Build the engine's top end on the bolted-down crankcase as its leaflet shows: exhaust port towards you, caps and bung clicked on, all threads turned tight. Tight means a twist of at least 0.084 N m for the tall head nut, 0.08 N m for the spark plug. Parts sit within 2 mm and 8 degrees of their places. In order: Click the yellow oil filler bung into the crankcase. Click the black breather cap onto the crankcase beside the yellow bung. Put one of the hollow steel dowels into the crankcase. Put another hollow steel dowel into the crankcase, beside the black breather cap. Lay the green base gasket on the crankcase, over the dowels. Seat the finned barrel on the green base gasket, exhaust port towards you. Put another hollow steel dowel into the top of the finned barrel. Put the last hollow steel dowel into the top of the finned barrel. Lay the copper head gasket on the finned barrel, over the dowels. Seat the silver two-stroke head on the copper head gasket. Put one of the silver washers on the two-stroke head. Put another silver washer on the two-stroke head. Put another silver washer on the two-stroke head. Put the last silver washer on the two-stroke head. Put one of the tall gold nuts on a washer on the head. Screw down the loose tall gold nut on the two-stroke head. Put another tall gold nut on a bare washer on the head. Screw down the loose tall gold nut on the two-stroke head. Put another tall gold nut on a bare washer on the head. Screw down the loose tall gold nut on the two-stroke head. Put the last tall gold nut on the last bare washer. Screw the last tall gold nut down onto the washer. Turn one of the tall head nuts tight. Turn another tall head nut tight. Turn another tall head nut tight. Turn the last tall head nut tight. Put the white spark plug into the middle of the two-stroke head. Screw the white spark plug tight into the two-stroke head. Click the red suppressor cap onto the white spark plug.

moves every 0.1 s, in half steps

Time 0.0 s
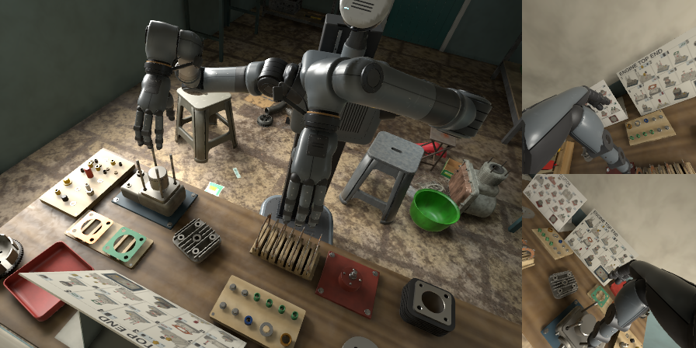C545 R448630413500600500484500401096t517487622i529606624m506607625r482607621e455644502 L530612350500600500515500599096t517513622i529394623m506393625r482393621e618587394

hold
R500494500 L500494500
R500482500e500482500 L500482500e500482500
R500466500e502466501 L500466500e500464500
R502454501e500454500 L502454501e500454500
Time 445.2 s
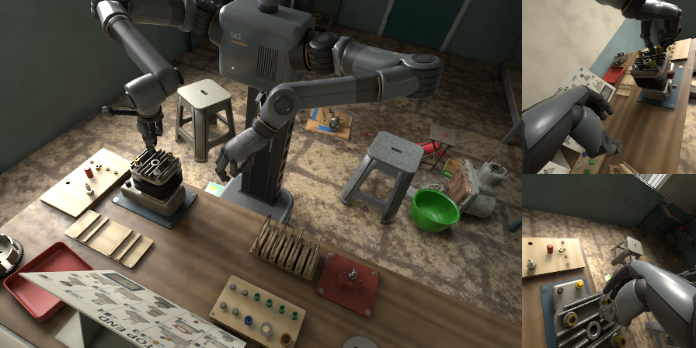C545 R432656426505598479476521595021t517528623i525565625m506565625r487540566e401583488 L499645395500600500586500552047t517485624i526422625m506422625r487460566e607585430

hold
hold
R503498499t500505500i500495500m500495500
R503498497501500498500
R503498497i499495500m500495500
R503500499501510498500t500504500i499495500m500495500
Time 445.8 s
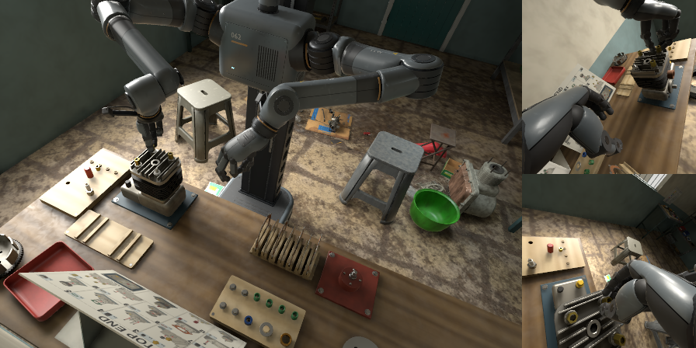C545 R432656426505598480477521595011t517532623i525560625m506561625r487540566e401583488 L499645395500600500586500552047t517485624i526422625m506422625r487460566e607585430

R502500501498550499500t500504500i499495500m500497500
R502500501497592501500t500504500i499494500m500500499e494498509
R502500501500610500500t500502499i500497499m500498499
R504500501501614498500t502510497i500495498m500493498r500500498e486494525
R504502500498616499500t502516494i499492496m500489496r500500497
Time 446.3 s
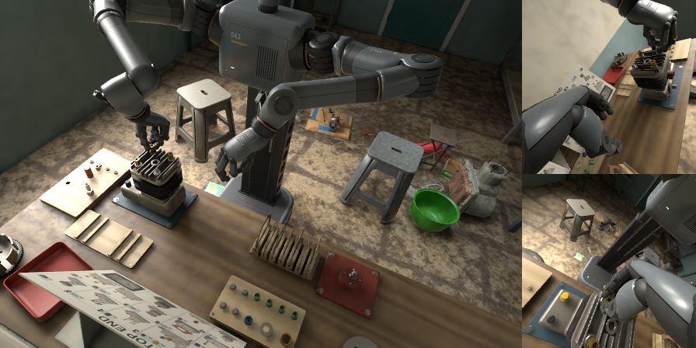C545 R432656426487598483561521577006t517535623i524556625m506559625r487540566e399583491 L498645396500600500586500552047t517485624i526422625m506422625r487460566e607585430

R503500497498616499500t502518493i499492496m500489495e479490541
R503500497498616499500r500500497
R502500494500618500500r500500497e481482553
R502500494500618500500i499493498m500489495
R500500494497616501500r500500497e489474556
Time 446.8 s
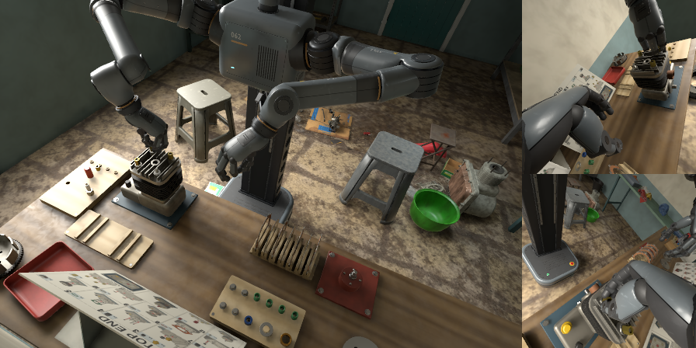C545 R433656426479598502597521491005t517536623i524556624m506559625r487540561e394579504 L499645396500600500586500552047t517485624i526422625m506422625r487460566e607585430

R500500496497610501500
R498500495498604499500e501466541
R498500495500598500500r500501498
R496500494499592502500
R495500496499592502500
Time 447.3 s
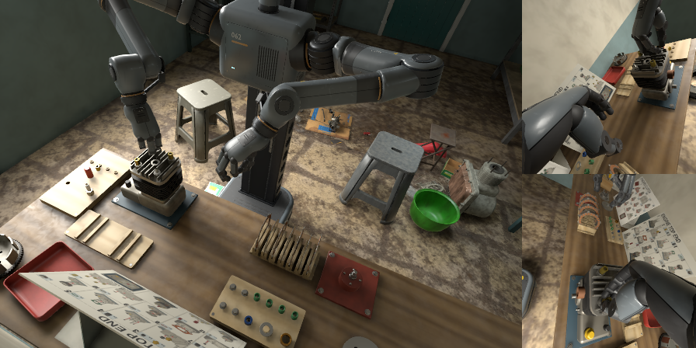C545 R433656426491598518541520411005t517536623i524556624m506559625r487541558e394571514 L499645396500600500586500552047t517485624i526422625m506422625r487460566e607585430

R495500496500592500500r500501499e502492505
R494500498500594500500e506486496
R494500498500600500500
R494500498500610500500e513490468
R494500500500616500500
